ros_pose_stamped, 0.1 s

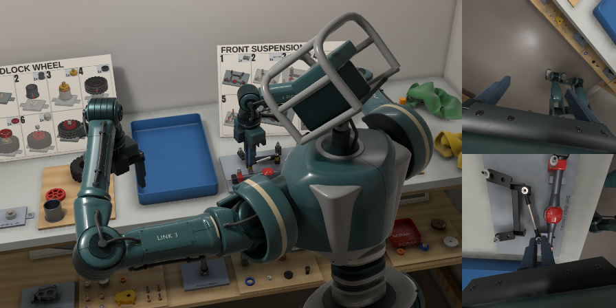R 500 -135 73, 0 0 -100, -98 19 0, 9. L 339 372 308, 0 0 -100, 0 -100 0, 110. Base. Camera -733 849 1213, 65 -49 -58, -61 -79 -3
right_pose: {position: {x: 0.5004, y: -0.1353, z: 0.0733}, orientation: {x: -0.638, y: 0.770, z: -0.001, w: 0.001}}
right_gripper: {position: 0.0091}
left_pose: {position: {x: 0.3386, y: 0.3716, z: 0.3077}, orientation: {x: 1.000, y: 0.001, z: 0.000, w: 0.001}}
left_gripper: {position: 0.1100}
base: {forward: 0.0000, left: 0.0000, turn_left: 0.000}

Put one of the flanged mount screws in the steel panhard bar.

right_pose: {position: {x: 0.5004, y: -0.1353, z: 0.0667}, orientation: {x: -0.638, y: 0.770, z: -0.001, w: 0.001}}
right_gripper: {position: 0.0003}
base: {forward: -0.0001, left: -0.0001, turn_left: 0.000}
